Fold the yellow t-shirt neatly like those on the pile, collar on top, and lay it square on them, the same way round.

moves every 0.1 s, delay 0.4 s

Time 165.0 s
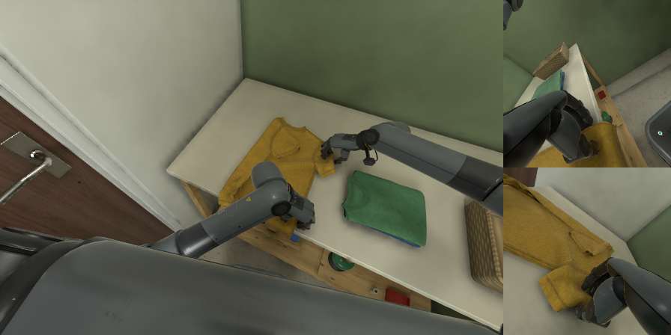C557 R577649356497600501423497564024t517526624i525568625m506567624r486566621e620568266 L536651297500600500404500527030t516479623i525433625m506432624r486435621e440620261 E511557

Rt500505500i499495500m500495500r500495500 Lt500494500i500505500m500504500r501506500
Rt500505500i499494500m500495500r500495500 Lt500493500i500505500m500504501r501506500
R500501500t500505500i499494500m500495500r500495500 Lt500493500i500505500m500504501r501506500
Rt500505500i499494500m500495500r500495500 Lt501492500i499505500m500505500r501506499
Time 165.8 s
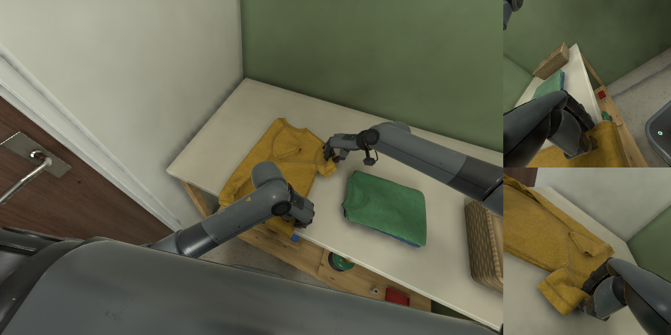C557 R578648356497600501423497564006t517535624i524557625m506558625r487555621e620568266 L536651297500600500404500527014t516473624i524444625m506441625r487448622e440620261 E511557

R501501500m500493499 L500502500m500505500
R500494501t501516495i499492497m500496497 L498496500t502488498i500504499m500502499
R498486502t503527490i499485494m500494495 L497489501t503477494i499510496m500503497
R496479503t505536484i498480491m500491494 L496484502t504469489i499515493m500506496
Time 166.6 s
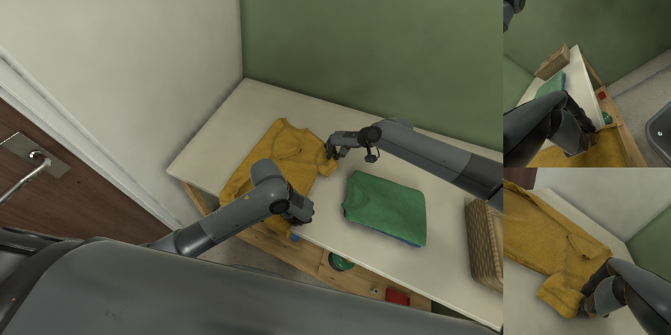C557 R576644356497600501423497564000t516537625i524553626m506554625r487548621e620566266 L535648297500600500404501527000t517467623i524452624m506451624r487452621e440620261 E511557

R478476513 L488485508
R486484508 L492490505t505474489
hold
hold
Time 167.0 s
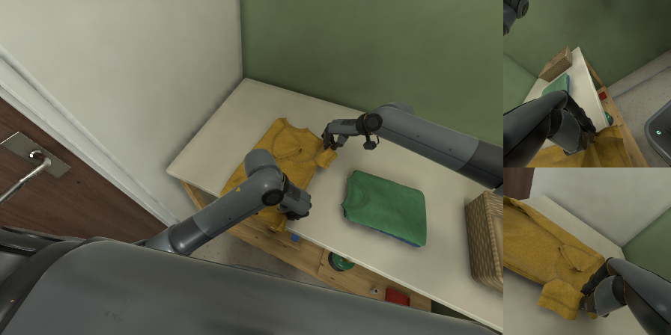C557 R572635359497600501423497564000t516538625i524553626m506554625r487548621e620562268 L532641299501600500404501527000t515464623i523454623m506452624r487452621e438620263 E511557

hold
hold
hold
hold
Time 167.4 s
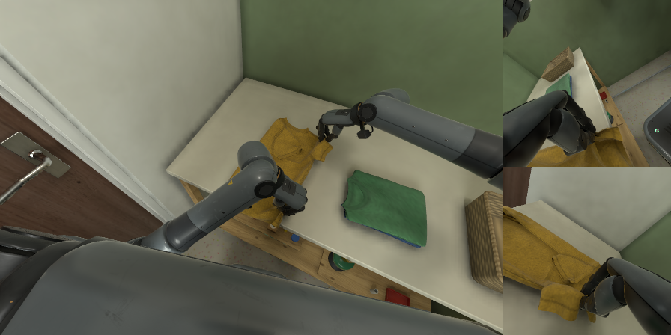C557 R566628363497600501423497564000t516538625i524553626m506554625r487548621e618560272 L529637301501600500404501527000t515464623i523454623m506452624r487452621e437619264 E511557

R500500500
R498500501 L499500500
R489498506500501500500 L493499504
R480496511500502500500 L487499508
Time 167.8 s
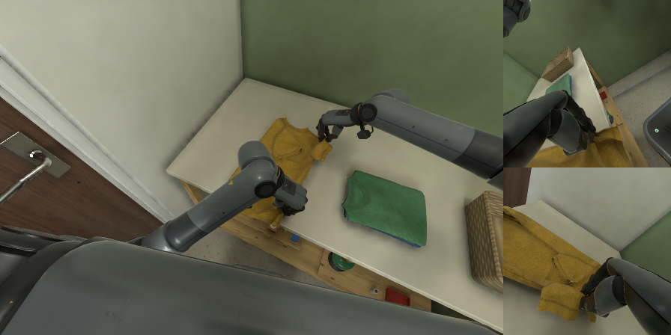C557 R566628363497600501423497564000t516538625i524553626m506554625r487548621e618560271 L529637301501600500404501527000t515464623i523454623m506452624r487452621e437619264 E511557

R474496513500502500500 L484499509
R472496513500502500500 L483499509
R474496513500502500500 L483499509e493498497
R474497514501502500500 L483499509
R475506513501503500500 L484503509
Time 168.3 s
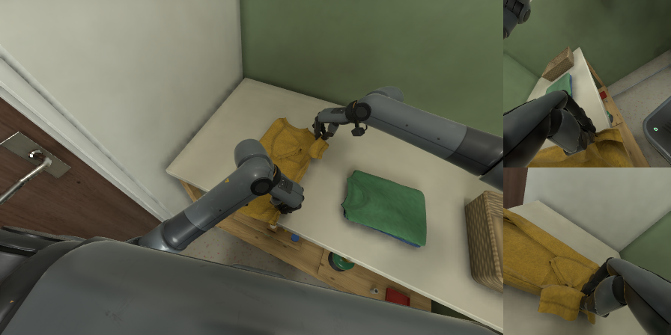C557 R562628365497600501424497564000t516538625i524553626m506554625r487548621e616561274 L527637303501600500404501527000t515464623i523454623m506452624r487452621e435619264 E511557

R476515513500503500500t505533485 L484508508
R477519513500503500500e480508515 L485511508
R478519513501503500500 L485512508
R478519512501503500500 L484513509
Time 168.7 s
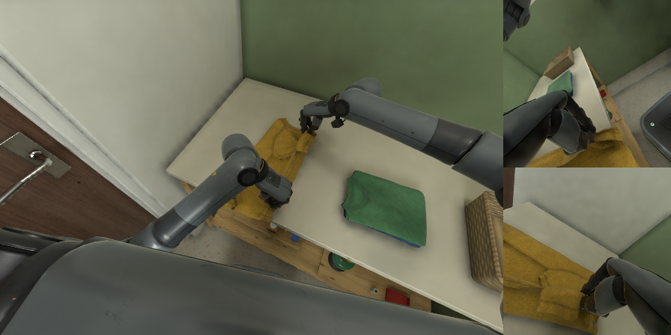C557 R549626371497600501426497567000t516538625i524553626m506554625r487548621e609563282 L518637307501600500404501527000t515464623i523454623m506452624r487452621e432618263 E511557

R479518510500503500500 L486511508
R487512506 L491506505
hold
hold
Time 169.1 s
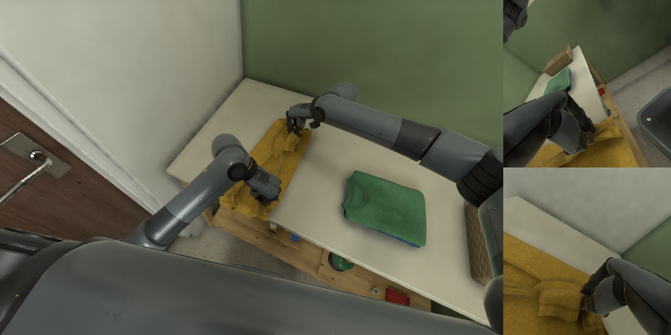C557 R540633376497600501429497570000t516538625i524553626m506554625r487548621e601567288 L513640310501600500404501527000t515464623i523454623m506452624r487452621e428617261 E511557

L501500499
hold
hold
hold
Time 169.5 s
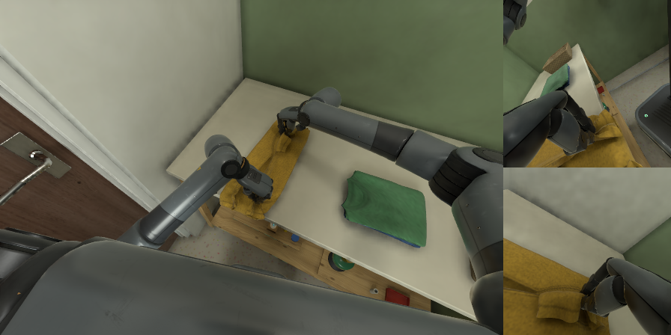C557 R533639379497600501431497572000t516538625i524553626m506554625r487548621e595570291 L508644313501600500404501527000t515464623i523454623m506452624r487452621e426617260 E511557

R503503498 L502502499
R507507496 L503505498
R509509496 L503506497
R509509496 L503506498
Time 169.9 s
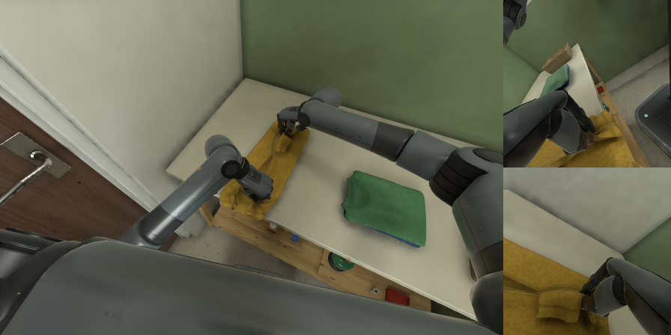C557 R533639379497600501431497572000t516538625i524553626m506554625r487548621e595570291 L508644313501600500404501527000t515464623i523454623m506452624r487452621e425617260 E511557

R508508496 L503505498
R507508497 L503504498
R504505498
hold
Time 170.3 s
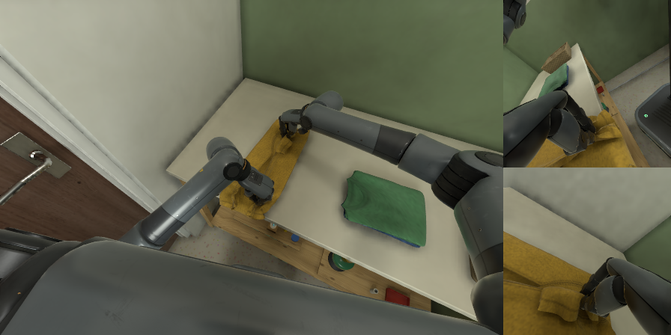C557 R535641378497600501431497572000t516538625i524553626m506554625r487548621e596571290 L508646312501600500404501527000t515464623i523454623m506452624r487452621e425617260 E511557

R500500500 L500501500
hold
hold
hold
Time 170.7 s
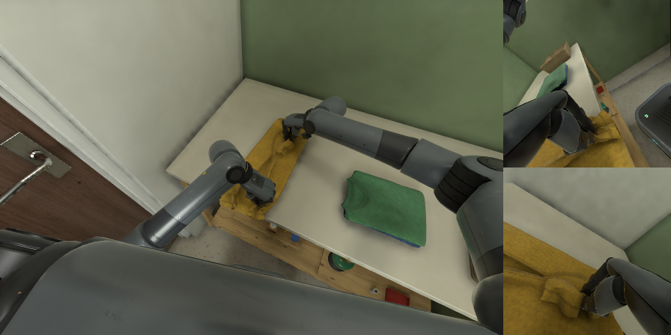C557 R538645377497600501431497572000t516538625i524553626m506554625r487548621e597572288 L510648311501600500404501527000t515464623i523454623m506452624r487452621e426617260 E511557

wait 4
Rt504528488i499484493m500493496r500503500
Rt502509495i500499498m500504498r499510501
Rt501489499i501513500m500509498r498520500
Rt501483500i502517500m500514500r498521500
Rt501480500i502517499m500515500
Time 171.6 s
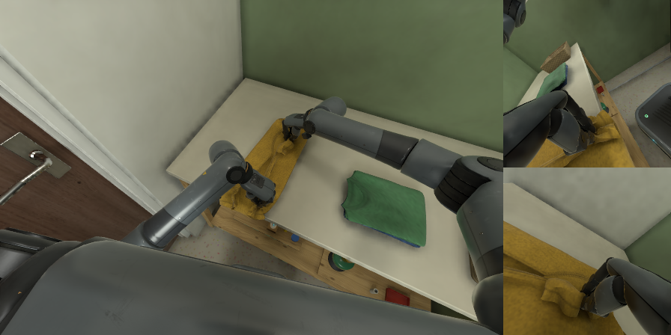C557 R538645377497600501431497572000t516538625i524553626m506554625r487548621e597572288 L510648311501600500404501527000t515464623i523454623m506452624r487452621e426617260 E511557

Rt500489500i501511499m500511501r499508500
Ri500504499m500505500
Rt499500500i500501500
Rt500501500
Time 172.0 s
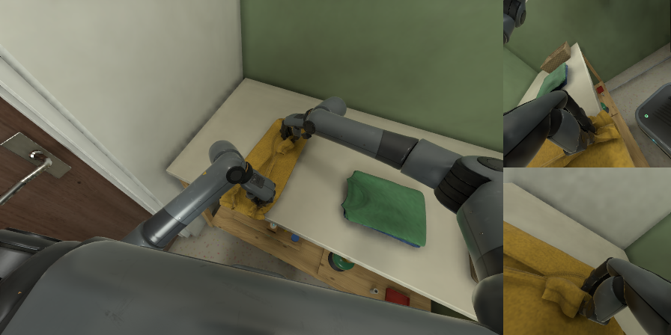C557 R538645377497600501431497572021t517528624i525565625m506565624r486567621e597572288 L510648311501600500404501527000t515464623i523454623m506452624r487452621e426617260 E511557

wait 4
R501491499
R502482499
R502477499
R503478497
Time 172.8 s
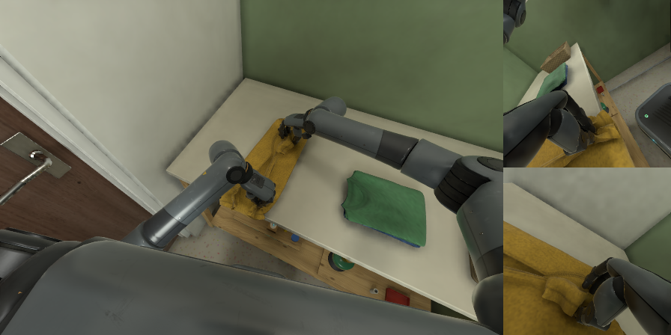C557 R538645377497600501431497572034t517522623i526572625m506572624r485572621e597572288 L510648311501600500404501527000t515464623i523454623m506452624r487452621e426617260 E511557

R514479490
R526481483e527484483
R533483480
R532484481
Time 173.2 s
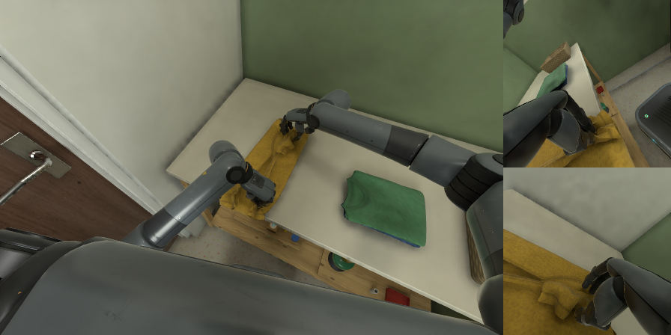C557 R539638377497600502431497572034t517522623i526572625m506572624r485572621e600570288 L510648311501600500404501527000t515464623i523454623m506452624r487452621e426617260 E511557

R520490489
R507497496
hold
hold
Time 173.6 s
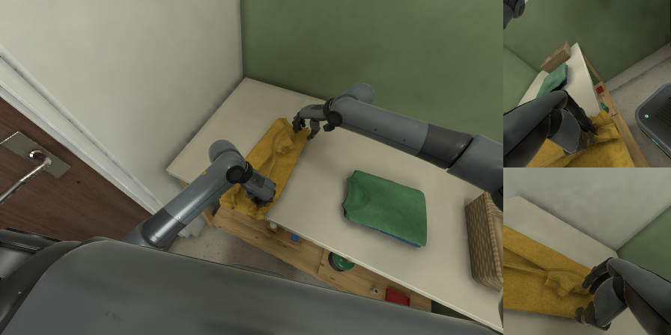C557 R550628370497600502431496572034t517522623i526572625m506572624r485572621e610563281 L510647311501600500404501527000t515464623i523454623m506452624r487452621e426617260 E511557

hold
hold
R488508501500495500500m500499500r500498500
R476517502500489500500t500502500i500499500r500497500
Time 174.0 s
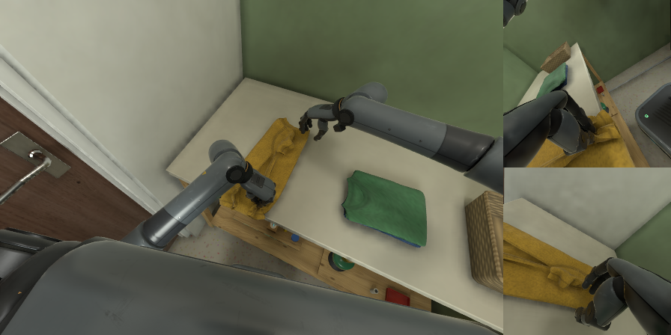C557 R554627368497600501431497572034t517522623i526572625m506572624r485572621e614561277 L510647311501600500404501527000t515464623i523454623m506452624r487452621e426617259 E511557

R472521501500486500500t501511498i500494499m500497499
R475520501500487500500t500501500i500499500m500499500
R485520500500492500500t500509498i500495499m500497499
R496520500t499497501i500500501m500499501
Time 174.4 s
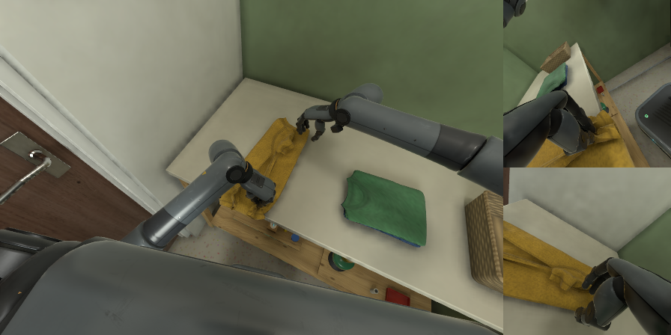C557 R550629368496600501427497568034t517522623i526572625m506572624r485572621e612562279 L510647312501600500404501527000t515464623i523454623m506452624r487452621e426617260 E511557

R500520500t500504500i500498500m500499500
R500518500t500496502i500501501
R500512499t500497501i500501500
R499504500
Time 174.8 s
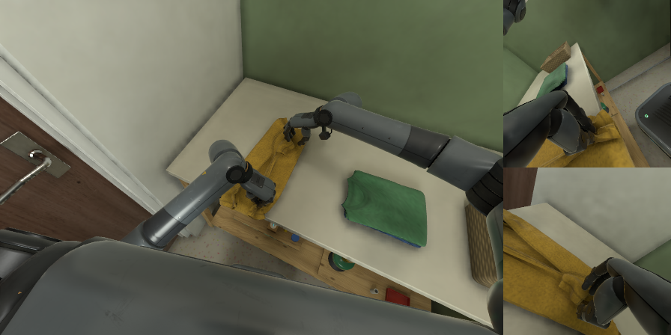C557 R543638368497600500417497556024t517528622i525568624m506570624r485569621e605567284 L510647311501600500404501527000t515464623i523454623m506452624r487452621e426617260 E511557

hold
hold
hold
Rt500504499i500498500m500498500r500496500
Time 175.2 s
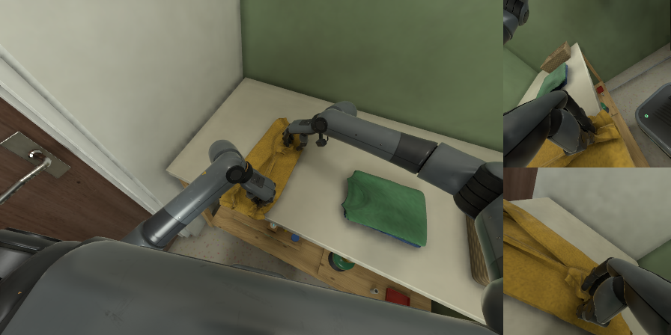C557 R542645368497600500418497557026t517526624i525568625m506569624r485569621e603571284 L510647311501600500404501527000t515464623i523454623m506452624r487452621e426617260 E511557

Rt500506499i500496500m500496500r501494500
Rt500506500i500496500
Ri500495500m500496500r501494500
Rt500503500i500495500m500496500r501494500
Rt500504500i500495500m500496500r501494500
Rt500504500i500495500m500496500r501494499
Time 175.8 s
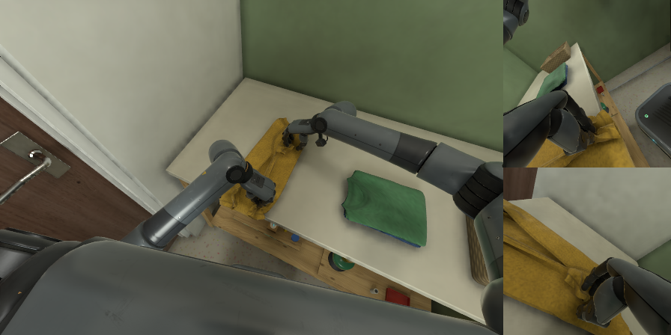C557 R542645369497600501418497557025t517526624i525568625m506568624r486568621e603571284 L510647311501600500404501527000t515464623i523454623m506452624r487452621e426617260 E511557

Rt500504500i500495500m500496500r501494499
Rt500504500i500495500m500496500r501494500
Rt500505500i499495500m500496500
Rt500505500i499494500m500496500r500495500
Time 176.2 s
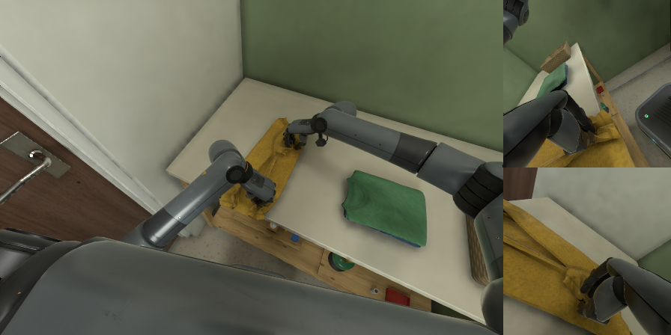C557 R542645369497600501418497557013t517532623i525562625m506562624r486559622e603571284 L510647311501600500404501527000t515464623i523454623m506452624r487452621e426617260 E511557

Rt500505500i499494500m500496500r500495500
Rt500506500i499494499m500496500
Rt500507499i499493498m500495500
R501497499t500508499m500495500
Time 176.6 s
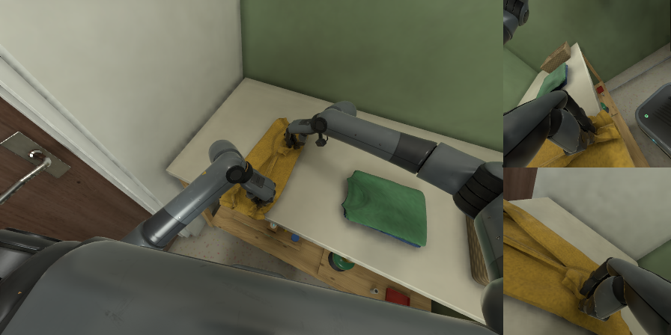C557 R542644369497600501418497557004t517536624i524556625m506558624r487552621e603571284 L510647311501600500404501527000t515464623i523454623m506452624r487452621e426617260 E511557

R501489499t501503499i500497499m500495500e505491499
R502481499t501506498i500496499m500498499
R502477499t502518494i499489496m500496497
R502477497t504529489i499484494m500493496
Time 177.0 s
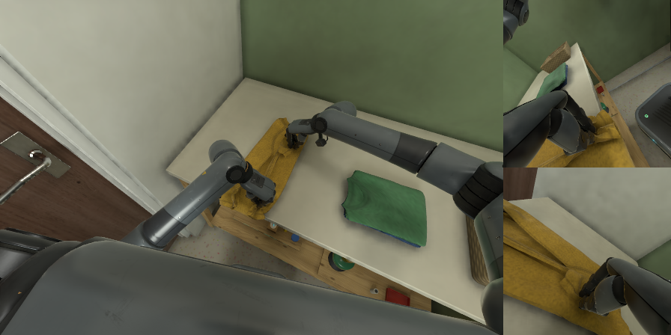C557 R542644369497600501418497557000t516538625i524553626m506554625r487548621e603571284 L510647311501600500404501527000t515464623i523454623m506452624r487452621e426617260 E511557

R506475495t505535484i498480491m500491495
R508475492
R509475492
R507478493t506532485
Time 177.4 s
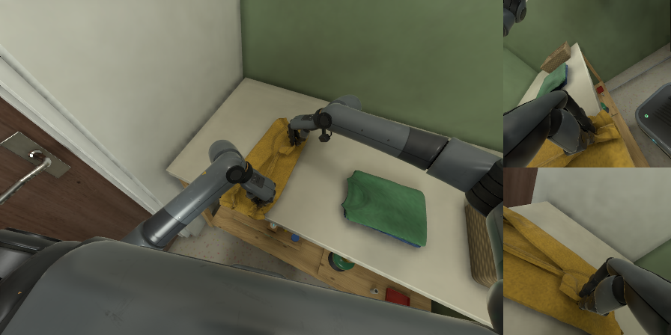C557 R543639368497600501418497557000t516538625i524552626m506552625r487548621e606567284 L510648311501600500404501527000t515464623i523454623m506452624r487452621e426617260 E511557

R504488496
hold
hold
hold
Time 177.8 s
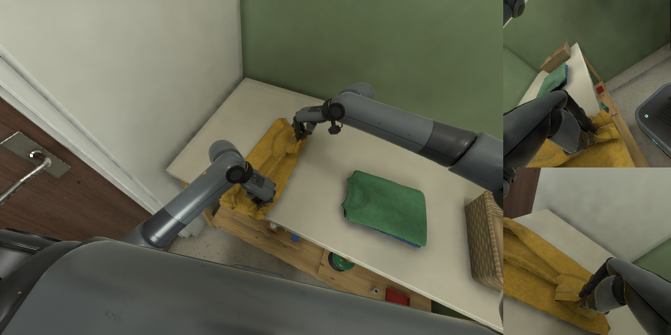C557 R546627365497600501418497557000t515541624i524551625m506553625r487548621e611562280 L510648311501600500404501527000t515464623i523454623m506452624r487452621e426617260 E511557

hold
hold
R508498496 L507491495
R516497492 L515483490e511502501
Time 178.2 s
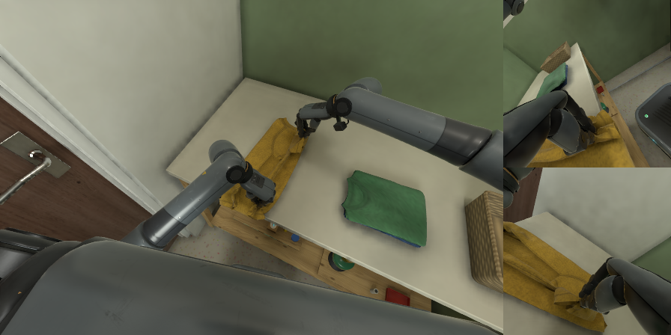C557 R547624364497600501418497557000t515541624i524551625m506553625r487548621e612561279 L510648311501600500404501527000t515464623i523454623m506452624r487452621e426617260 E511557

R519497490 L518481489
R519498490 L519483489
R518500490 L519489490
R518503490e510494487 L519497490
R520506489 L519500489
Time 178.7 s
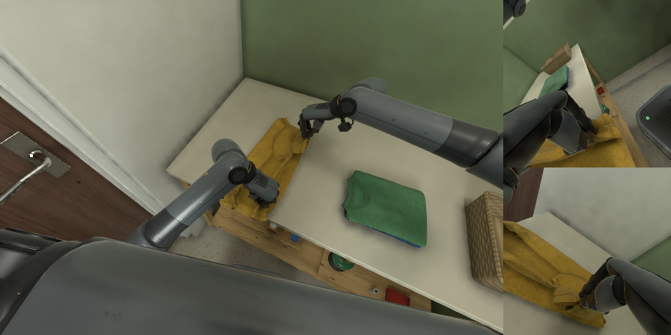C557 R551623363497600501418497557000t515541624i524551625m506553625r487548621e615560277 L513644309501600500404501527000t515464623i523454623m506452624r487452621e428618260 E511557

R520506490 L519500489
R512504493 L512500493
hold
hold
